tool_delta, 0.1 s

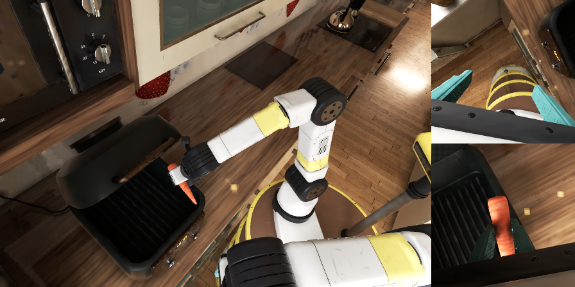R -13 798 471, -22 92 33, 81 -1 58, 30. L 102 593 69, 0 100 0, -10 0 99, 110. Camera 1005, 11 78 62, 99 -14 0

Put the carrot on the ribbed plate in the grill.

R490457526508500484494 L500500500
